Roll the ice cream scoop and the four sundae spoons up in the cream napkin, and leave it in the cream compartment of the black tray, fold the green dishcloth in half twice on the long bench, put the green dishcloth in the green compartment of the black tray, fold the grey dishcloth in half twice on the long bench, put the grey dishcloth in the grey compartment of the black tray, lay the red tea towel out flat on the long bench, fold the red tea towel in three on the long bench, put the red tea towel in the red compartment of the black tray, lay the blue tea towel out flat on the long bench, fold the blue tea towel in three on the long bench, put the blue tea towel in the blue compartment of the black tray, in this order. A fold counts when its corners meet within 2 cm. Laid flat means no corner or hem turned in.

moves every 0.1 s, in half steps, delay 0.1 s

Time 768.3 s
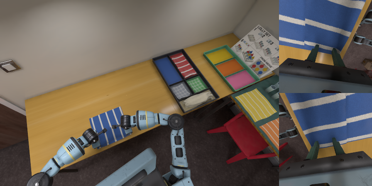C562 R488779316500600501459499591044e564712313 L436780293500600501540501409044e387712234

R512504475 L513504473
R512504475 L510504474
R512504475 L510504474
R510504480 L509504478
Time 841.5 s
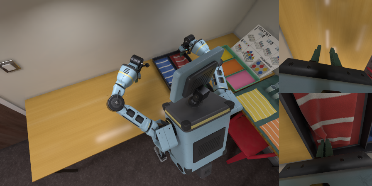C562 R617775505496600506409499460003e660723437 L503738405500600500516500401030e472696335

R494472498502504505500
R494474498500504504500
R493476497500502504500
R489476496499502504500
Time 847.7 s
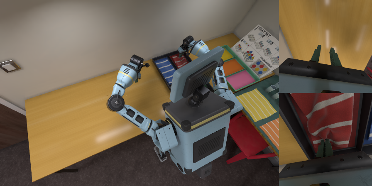C562 R614776502497600506409500459003e662724437 L503738405500600500516500401030e472696335

hold
hold
R500504500
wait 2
R502504501500500500515
R504504501500500500506
R506504502500500500511
R507500503
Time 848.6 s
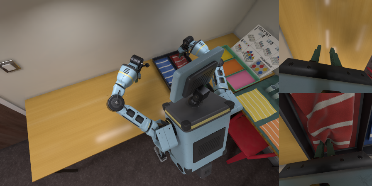C562 R614777502497600506409500459010e662724437 L503738405500600500516500401030e472696335

R507498503500500500511
R506498502
R506498502500500500505
R506500502
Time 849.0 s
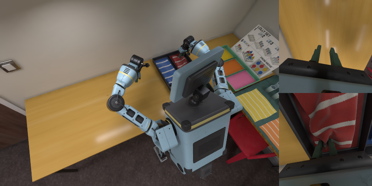C562 R616777503497600506409500459019e663724437 L503738405500600500516500401030e472696335

R505500504500500500506
R505500504
R506500502500500500505
R506500502
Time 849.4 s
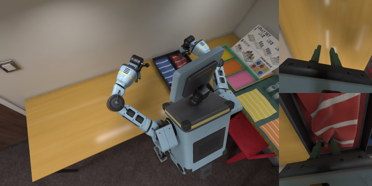C562 R617777504497600506409500459030e663724437 L503738405500600500516500401030e472696335

R506500502500500500506
R506500502
hold
R502500501
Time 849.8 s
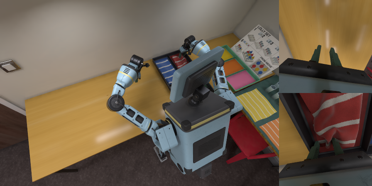C562 R618777504497600506409500459041e663724437 L503738405500600500516500401030e472696335

hold
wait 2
R498496499
R498492499500500500504
R494486500
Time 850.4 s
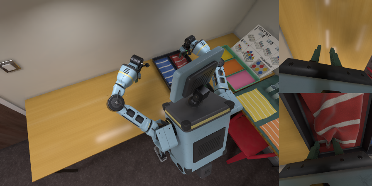C562 R618776504497600506409500459041e663724437 L503738405500600500516500401030e472696335

R494484500
R494484500
R494486498500500500503
R491492496
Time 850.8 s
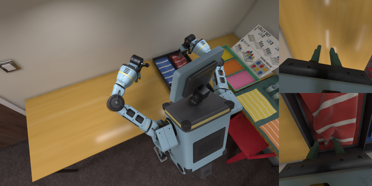C562 R617773504497600506409500459045e662723437 L503738405500600500516500401030e472696335

R486500497500500500506
R484506496
R484508496500500500496
R484510496
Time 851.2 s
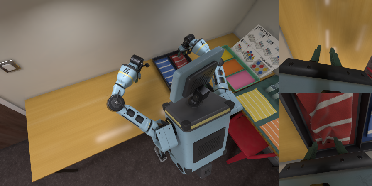C562 R615773503497600506409500459054e661722437 L503738405500600500516500401030e472696335

R484510496500500500492
R487510495
R491512495500500500497
R495512496
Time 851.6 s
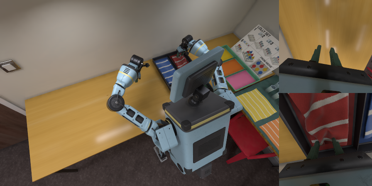C562 R611775502497600506409500459042e659723437 L503738405500600500516500401030e472696335

R499508497
R501504498
hold
hold
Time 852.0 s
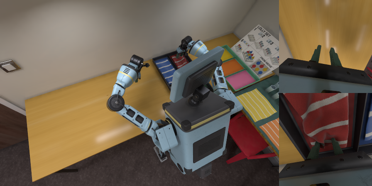C562 R611776502497600506409500459039e660724437 L503738405500600500516500401030e472696335

R500500500500500500505
hold
R500502500500500500497
hold
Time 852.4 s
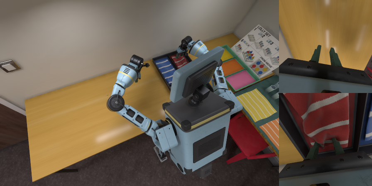C562 R611777502497600506409500459044e660724437 L503738405500600500516500401030e472696335

R500504500
R500504500
R500504500
R500504500
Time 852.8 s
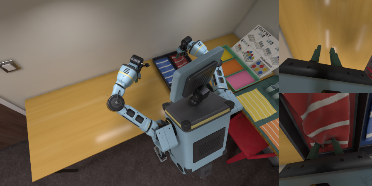C562 R611777502497600506409500459041e660724437 L503738405500600500516500401030e472696335

hold
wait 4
R500502500
R502504501500500500506
R503504503
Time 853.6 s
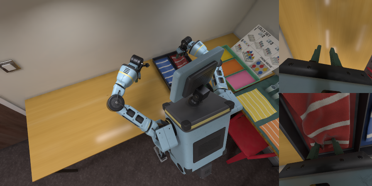C562 R611778502497600506409500459041e660725437 L503738405500600500516500401030e472696335

R505504504500500500506
R506504502
R506504502500500500506
R507504503
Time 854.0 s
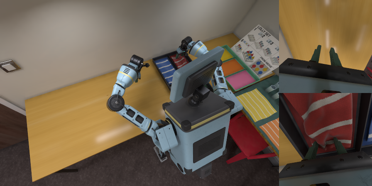C562 R612778502497600506409500459052e660725437 L503738405500600500516500401030e472696335

R507504503500500500505
R507504503
R505504504500500500506
R507504505
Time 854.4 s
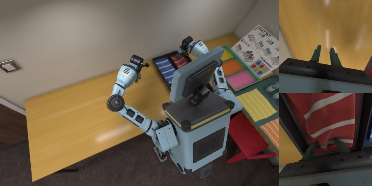C562 R613778503496600506409499459063e661725437 L503738405500600500516500401030e472696335

hold
R504504501501500498497
hold
hold
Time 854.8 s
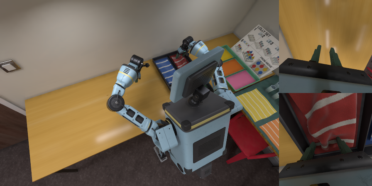C562 R614778503496600506409499459066e661725437 L503738405500600500516500401030e472696335

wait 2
R503496499501504498500
R503484497501506498500
R501466496501508498500
R500456494500510500505
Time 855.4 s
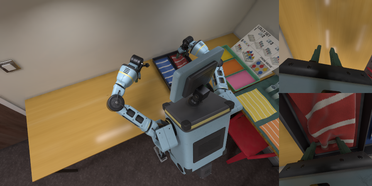C562 R614777503497600506408500461066e662724437 L503738405500600500516500401030e472696335

R501462492500518500500
R504476489498526499500
R504484489498530499500
R504490491497534501500
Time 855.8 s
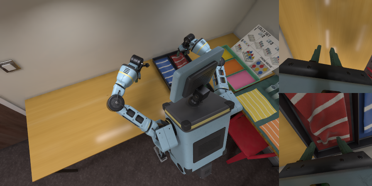C562 R615769501498600507403500474071e663721437 L503738405500600500516500401030e472696335

R504492491497536501500
R504492489500534500504
R504492489500534500500
R504494489497536501500
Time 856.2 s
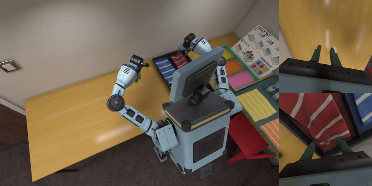C562 R615767499499600506400500499076e665720436 L503738405500600500516500401030e472696335

R504494489497536501500
R504492489499534502500
R504492489499534502500
R504492489498534499505
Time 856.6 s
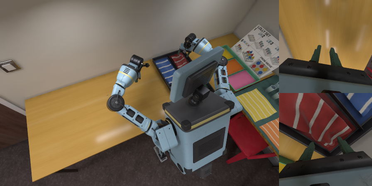C562 R616766496500600505403499526075e667719436 L503738405500600500516500401030e472696335

R504494489498534499500
R504494489497536501500
R505494487497536501500
R505494487497534501500
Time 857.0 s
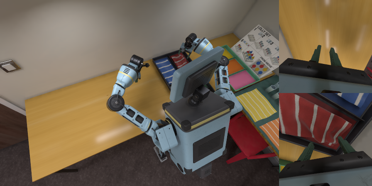C562 R617764494501600504414499551080e669719436 L503738405500600500516500401030e472696335

R505492487499534502500
R505492487500534500505
R505492487498536499500
R504492489497536501503
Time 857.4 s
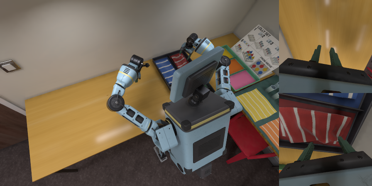C562 R619762491501600503430499572081e672718435 L503738405500600500516500401030e472696335

R506492490499534502500e514490497
R507494488499532502500
R504494489497528501500
R502496494498520499500
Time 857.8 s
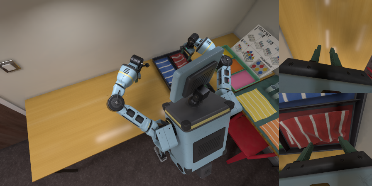C562 R620761489501600501451499587084e674717435 L503738405500600500516500401030e472696335

R501498498500510500500
R500500500500502500504
R500500500
R500500500500500500497
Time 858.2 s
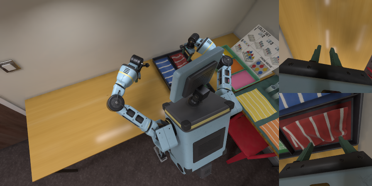C562 R620760488501600501460500592088e675717434 L503738405500600500516500401030e472696335

hold
hold
R505500491502500501496
R512502481506500502492
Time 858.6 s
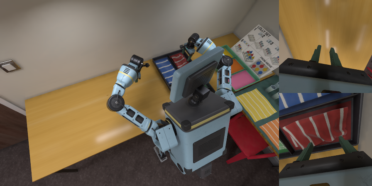C562 R620760488501600501460500592085e675717434 L503738405500600500516500401030e472696335

R520504469509500504493
R527506457510500506492
R531506454510500506493
R533506455511500504491
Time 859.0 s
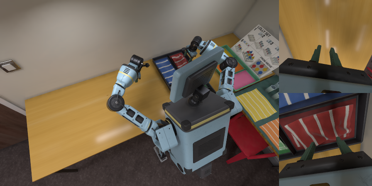C562 R624761481498600507460493591069e686718431 L503738405500600500516500401030e472696335

R528506455511500504500
R528506455509500505493
R528506455509498505500
R528508455510498506497
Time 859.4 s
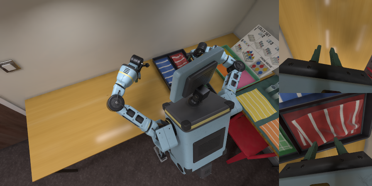C562 R631762471494599515460483590053e700720425 L503738405500600500516500401030e472696335

R524518460513500505500
R520528465515500506500
R515538473514500508500
R511546483514500508500
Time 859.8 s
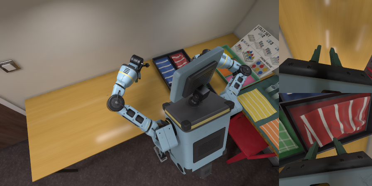C562 R636766463490596525461473588050e711723417 L503738405500600500516500401030e472696335

R506542490
R501530496e509504493
R500516500e500494500
Re500494500
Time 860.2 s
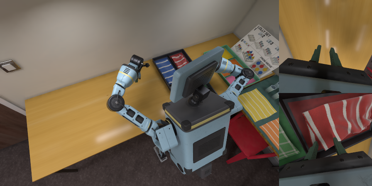C562 R638774460487594532462466586050e716726413 L503738405500600500516500401030e472696335

hold
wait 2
R500502500
hold
R500502500
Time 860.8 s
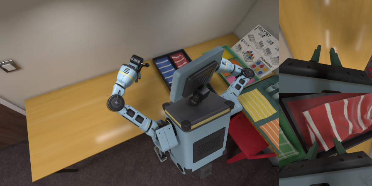C562 R638775460487594531462466586050e716725413 L503738405500600500516500401030e472696335

R499502502
hold
R500504500
R502504501
R504504501
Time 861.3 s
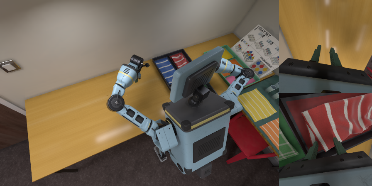C562 R638776460487594531462466586050e716725413 L503738405500600500516500401030e472696335

R507504503
R511504504
R511504504
R511504504
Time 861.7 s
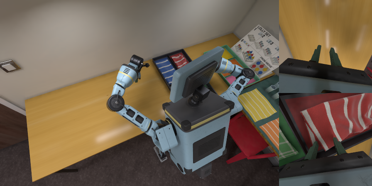C562 R639776461487594531462466586050e716725412 L503738405500600500516500401030e472696335

R512504502
R512504502
R509504504
R507504503
